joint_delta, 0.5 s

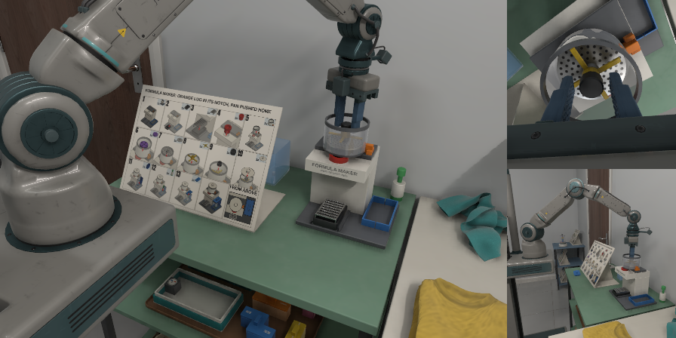R joints 26 46 -3 77 3 57 -3, 601 -292 238, 0 0 -100, -46 -89 0, 39. Torso joints 614. Base. Camera -264 -489 582, 79 40 -47, 45 -89 0

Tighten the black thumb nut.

R500500499500500500501494 B500500500
